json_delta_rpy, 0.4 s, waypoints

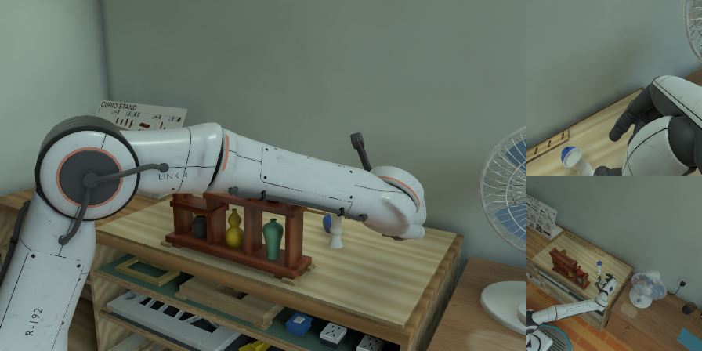R 730 -201 138, 48 71 -51, 83 -56 0, 24, tips 21 35 177, 22 98 178, 9 62 106, -14 57 94, -30 55 85. Base. Camera -153 -505 475, 82 51 -28, 53 -85 0

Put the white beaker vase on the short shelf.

{"arm": {"position": {"x": 50.4, "y": 56.4, "z": -64.6}, "rotation": {"roll": 5.1, "pitch": -3.3, "yaw": -1.6}, "thumb": {"thumb_x": 0.1, "thumb_y": 0.1, "thumb_z": -0.1}, "index": {"index_x": -0.3, "index_y": 0.3, "index_z": 0.0}, "middle": {"middle_x": -0.1, "middle_y": -0.1, "middle_z": 0.0}, "ring": {"ring_x": -0.1, "ring_y": -0.3, "ring_z": -0.1}, "little": {"little_x": 0.3, "little_y": -0.6, "little_z": -0.7}}, "base": {"forward": 0.1, "left": 0.1, "turn_left": 0.0}}
